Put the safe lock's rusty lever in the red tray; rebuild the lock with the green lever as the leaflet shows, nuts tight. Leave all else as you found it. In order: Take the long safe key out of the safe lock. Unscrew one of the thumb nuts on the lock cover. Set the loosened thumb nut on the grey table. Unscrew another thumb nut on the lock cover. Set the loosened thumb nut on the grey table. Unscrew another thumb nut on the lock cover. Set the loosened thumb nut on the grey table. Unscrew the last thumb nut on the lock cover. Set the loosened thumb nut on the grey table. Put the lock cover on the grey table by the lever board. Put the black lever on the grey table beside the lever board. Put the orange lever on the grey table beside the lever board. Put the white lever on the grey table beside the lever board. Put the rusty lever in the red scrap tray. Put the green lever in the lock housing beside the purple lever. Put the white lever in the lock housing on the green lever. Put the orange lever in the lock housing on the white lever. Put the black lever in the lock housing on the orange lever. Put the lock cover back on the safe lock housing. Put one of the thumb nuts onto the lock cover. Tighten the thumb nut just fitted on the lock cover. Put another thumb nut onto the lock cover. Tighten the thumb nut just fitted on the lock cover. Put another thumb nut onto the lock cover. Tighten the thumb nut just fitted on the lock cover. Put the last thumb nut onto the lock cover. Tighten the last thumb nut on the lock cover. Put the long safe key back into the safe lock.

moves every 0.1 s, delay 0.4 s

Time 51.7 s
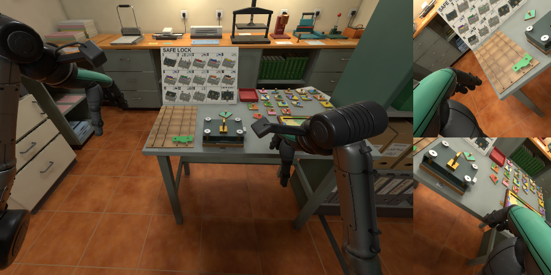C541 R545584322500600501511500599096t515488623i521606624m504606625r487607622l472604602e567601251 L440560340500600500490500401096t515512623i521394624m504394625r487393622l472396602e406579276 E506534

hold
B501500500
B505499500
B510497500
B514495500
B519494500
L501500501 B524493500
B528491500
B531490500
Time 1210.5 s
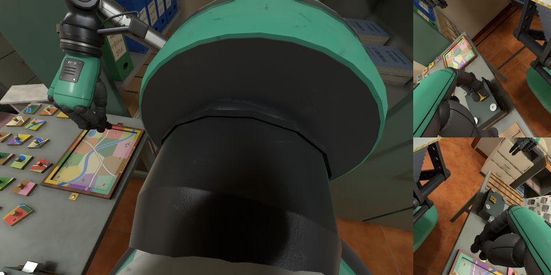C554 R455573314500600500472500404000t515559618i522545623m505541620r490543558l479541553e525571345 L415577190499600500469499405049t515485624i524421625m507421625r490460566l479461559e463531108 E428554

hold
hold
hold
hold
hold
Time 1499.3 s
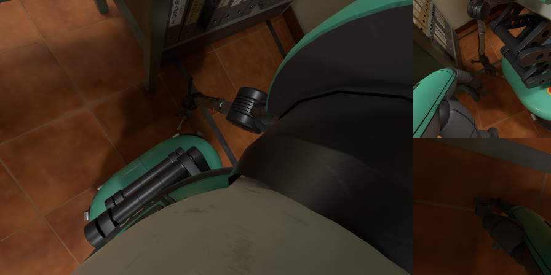C570 R531721300432573492573568505035t560594584i533633607m503653603r487567621l454612595e561591273 L430566218510598485418500442049t515485624i524421625m507421625r490460566l479461559e420499135 E460562

R499499493502499504500
R498500492504498503500r500498500
R497500492504498503500r500498500
R497500492504499504500r500498499
R496500491505499504500
R496500490505498503500r500498499
R496501491505498503500r501498499
R496501492505498503500
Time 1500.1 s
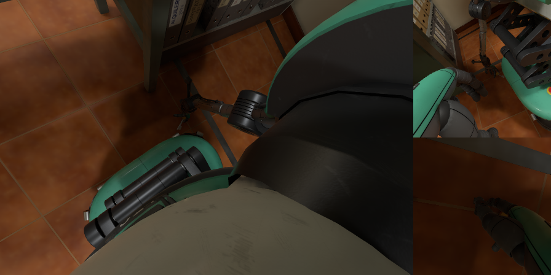C570 R531721299434575494574566510035t560594584i533633607m503653603r487564621l454612595e562591270 L430566218510598485418500442049t515485624i524421625m507421625r490460566l479461559e420499135 E460562

R496501492505498503500r500498499
R495501492505499503500r500498499
R495501492505499502500r500498499
R496502493506499502500r500498499
R496502493505499501500r500498499
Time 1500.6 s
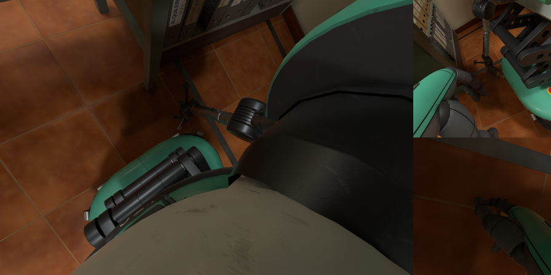C570 R530722296436577500576563518035t560594584i533633607m505654601r488561619l454611595e561592264 L430566218510598485418500442049t515485624i524421625m507421625r490460566l479461559e420498135 E460562

R496502494505499501500r500497499
R496502495505499501500
R497502495504499500500
R497503495503499500500
R497502496502499501500
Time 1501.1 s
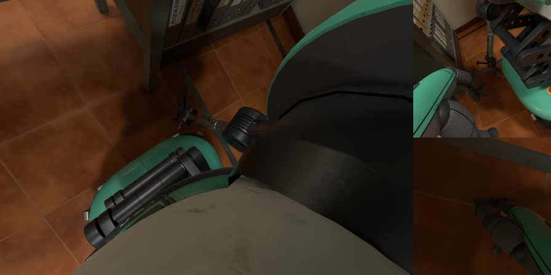C570 R529723293437578505576560525036t560594584i533633607m507655600r487558617l454611595e558593259 L430566218510598485418499442049t515485624i524421625m507421625r490460566l479461559e420498135 E460562

hold
hold
R499501499
hold
hold
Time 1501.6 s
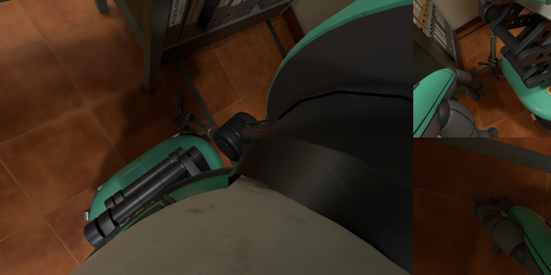C570 R528723292438578509577557530036t560594584i533633607m507656599r487556617l454611595e553593256 L430566218510598485418499442049t515485624i524421625m507421625r490460566l479461559e420498135 E460562

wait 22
Rr500504502
Rt503498501i500502498m498498502r497531508l499502498
Rt507495502i501505495m498497504r493567498l498505495
Rt508495502i501506494r491574482l498506494
Rt506496502m498496505
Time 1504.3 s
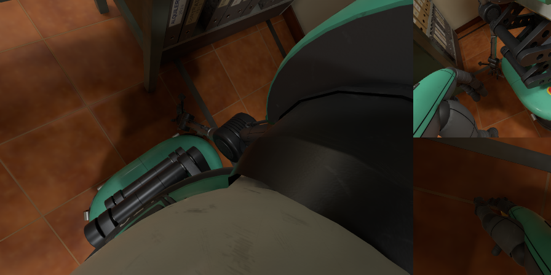C570 R528724292438578509577557530036t560594584i533633607m507656599r487556617l454611595e553593256 L430566218510598485418500442049t515485624i524421625m507421625r490460566l479461559e420498135 E460562

Rm498494507r496532479
Rm498493507r496531477l500501499
Rm498492507r496533473
Rm498491508r495536469
Rm498491509r495538464
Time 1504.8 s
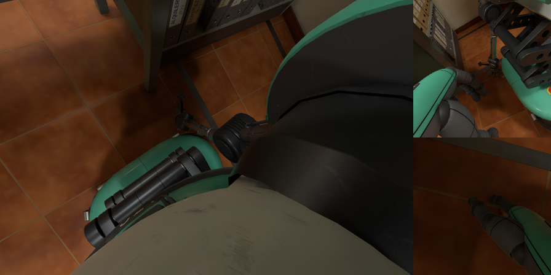C570 R526723292438578509577557530044t569588586i534639601m506654602r481615620l452618589e553593257 L430566218510598485418500442049t515485624i524421625m507421625r490460566l479461559e420499136 E460562

Rm498491508r494536461
Rr494535458
Rr497511483
Rm495500501r501490515
Rm495502499r502487521
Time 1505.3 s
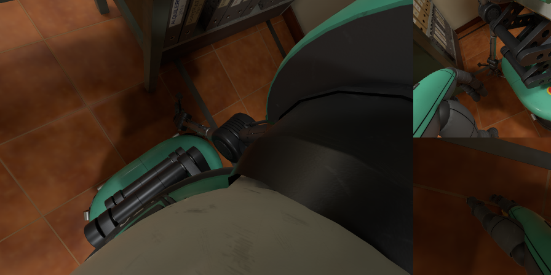C570 R525723292439579509578556529042t569588587i534639601m506650606r481628613l452618589e552593256 L430566218510598485418500442049t515485624i524421625m507421625r490460566l479461559e420499136 E460562

Rm495504498r502488517
Rm495506496
Rm496508494
Rm496509492r500499501
R502503499m496510491
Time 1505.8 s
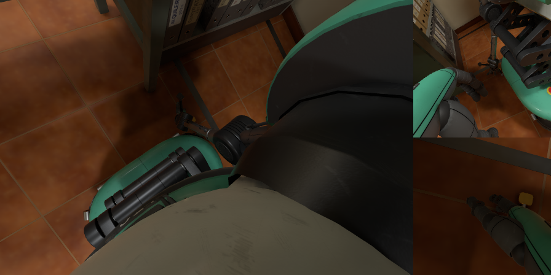C570 R528723292441580510579554530038t569588587i534639601m506641613r477646596l452618589e553593255 L430566218510598485418500442049t515485624i524421625m507421625r490460566l479461559e420499135 E460562

R502502499m496510490e508500507
R503499499i500503496m497514484r500503496l499503497e512499503
R503496499m498511486e515498498
R501492499i501505494m500511485r499505494l499504495e517497493
R500490499i501504495m503504495r499505495l499503496e517497492
